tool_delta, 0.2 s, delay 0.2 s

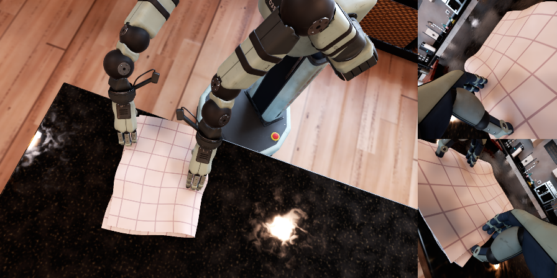R -101 834 289, 1 100 -6, 9 -6 -99, 34, tips 13 20 104, 17 65 105, 4 68 105, -10 68 102. L 71 836 190, -2 100 -1, 20 1 98, 81, tips 13 7 103, 18 -89 104, 3 -89 105, -10 -90 102. Camera 1765, 13 94 31, 99 -13 0

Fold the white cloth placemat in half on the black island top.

R499500503500500500499t500497501i500497500m500495500r500491500 L499503508499500500499t499500500i500500500m500503501r500499500
